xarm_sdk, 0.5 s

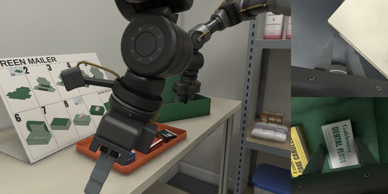R 452 -489 29, 17 -19 -97, -75 -66 0, 53. L 481 226 111, 42 8 -91, 18 -98 0, 24. Base. Camera 326 493 308, 28 -93 -23, -96 -29 -1
right.set_servo_cartesian([451.8, -488.5, 29.3, 180.0, -14.7, -48.7])
right.set_gripper_position(411)
left.set_servo_cartesian([481.4, 226.3, 110.9, 180.0, -25.1, 10.7])
left.set_gripper_position(187)
base.move(0.0, 0.0, 0.0)

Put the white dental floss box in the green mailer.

right.set_servo_cartesian([451.4, -488.3, 20.1, 180.1, -14.8, -48.7])
right.set_gripper_position(496)
left.set_servo_cartesian([481.3, 226.7, 110.7, 180.0, -25.1, 10.7])
